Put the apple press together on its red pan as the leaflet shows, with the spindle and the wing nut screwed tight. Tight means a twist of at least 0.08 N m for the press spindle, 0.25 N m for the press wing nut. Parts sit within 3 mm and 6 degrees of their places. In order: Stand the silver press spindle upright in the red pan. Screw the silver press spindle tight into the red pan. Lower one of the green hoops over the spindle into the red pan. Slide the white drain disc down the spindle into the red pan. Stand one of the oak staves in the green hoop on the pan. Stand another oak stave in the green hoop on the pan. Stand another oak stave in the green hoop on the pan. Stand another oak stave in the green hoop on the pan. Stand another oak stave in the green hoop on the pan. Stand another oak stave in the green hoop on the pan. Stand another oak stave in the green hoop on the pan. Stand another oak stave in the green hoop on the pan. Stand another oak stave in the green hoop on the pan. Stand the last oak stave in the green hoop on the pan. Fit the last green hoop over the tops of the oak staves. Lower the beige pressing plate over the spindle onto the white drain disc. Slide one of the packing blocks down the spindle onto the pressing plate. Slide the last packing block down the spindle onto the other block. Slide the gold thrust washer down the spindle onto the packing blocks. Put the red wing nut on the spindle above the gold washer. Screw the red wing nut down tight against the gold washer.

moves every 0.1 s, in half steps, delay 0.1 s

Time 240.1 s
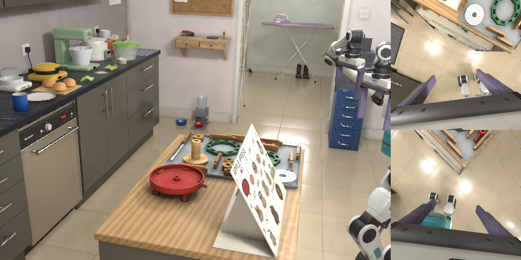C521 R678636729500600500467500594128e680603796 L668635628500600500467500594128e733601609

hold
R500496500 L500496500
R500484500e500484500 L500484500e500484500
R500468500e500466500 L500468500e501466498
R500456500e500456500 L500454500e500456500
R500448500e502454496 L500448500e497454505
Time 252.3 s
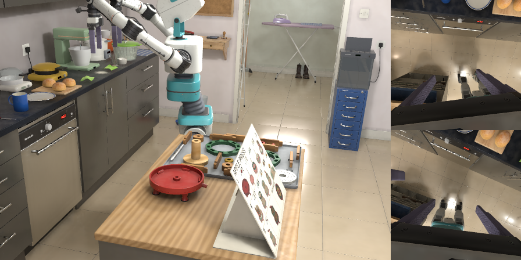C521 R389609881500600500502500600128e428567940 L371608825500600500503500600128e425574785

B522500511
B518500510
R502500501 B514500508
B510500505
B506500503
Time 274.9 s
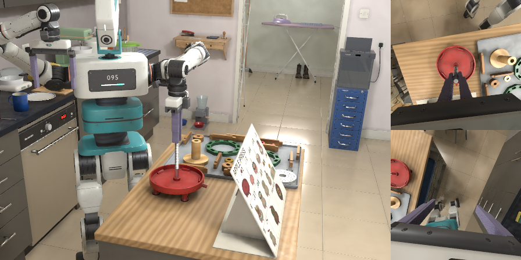C521 R372609641500600500400500508128e309572667 L486652617500600500539500592015e504584690

L500500500500618500500
L501500498500618500500
L501500498500618500500
L501500498500616500500
L499500497500616500500
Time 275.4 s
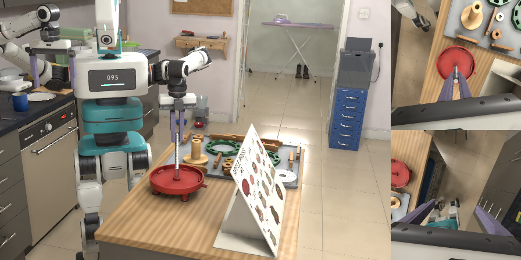C521 R372609641500600500400500508128e309572667 L486652617500600500600500506015e507589689

L498500499500618500500
L498500499500618500500e501504498
L498500499500618500500
L498500499500618500500
L498500499502618501500
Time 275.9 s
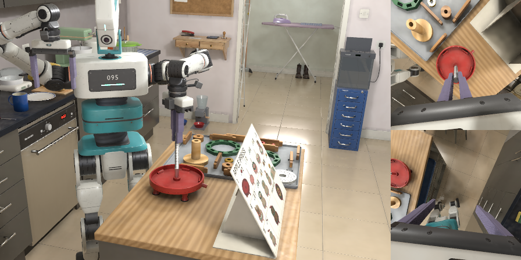C521 R372609641500600500400500508128e309572667 L487652617500600500550500414015e508591688

L498500499502618501500
L497500501500618500500
L497500501500618500500
L497500501500618500500e501504498
L497500501500618500500
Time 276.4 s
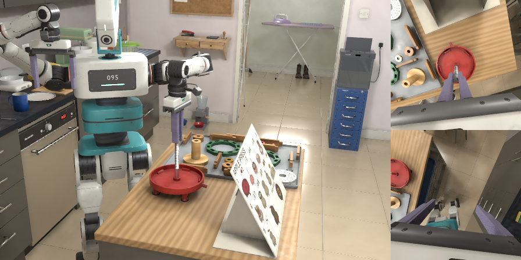C521 R372609641500600500400500508128e309572667 L487652617500600500445500416015e509595688

L497500501500618500500
L497500501500610500514
L499500502500570500509
hold
hold
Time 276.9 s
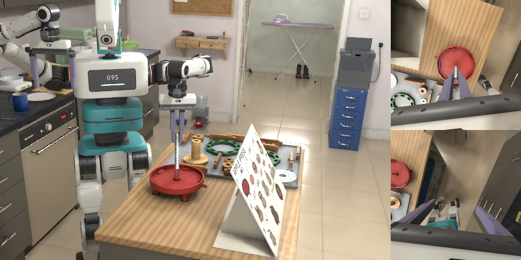C521 R372610641500600500400500508128e309572667 L486652616500600500401500487017e509597687

hold
L500500500500500500500
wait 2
L500500500500450500500
L500500500500400500500
L500500500500382500500e496486503
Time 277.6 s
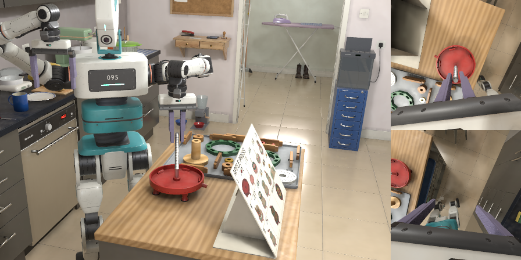C521 R372609641500600500400500508128e309572667 L486652617500600500407500463024e509596687

L500500500500382500500
L500500500500382500500
L500500500500380500500
L501500498500380500500
L500500500500382500500
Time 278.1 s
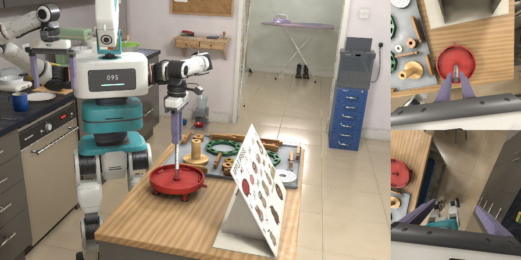C521 R372609641500600500400500508128e309572667 L486652617500600500482500402024e508594688

L500500500500382500500e495486504
L500500500500382500500
L500500500500382500500
L500500500498382499500
L500500500498380499500
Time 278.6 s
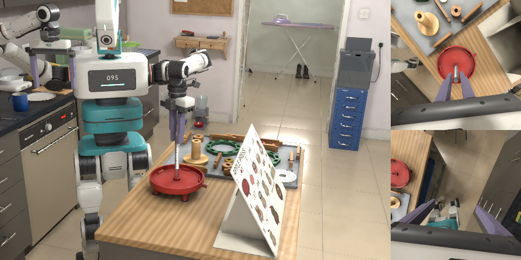C521 R372609641500600500400500508128e309572667 L486652617500600501580501440024e507591688

L500500500500380500500
L500498500500382500500e494484503
L500500500500382500500
L500500500500382500500
L500500500500382500500
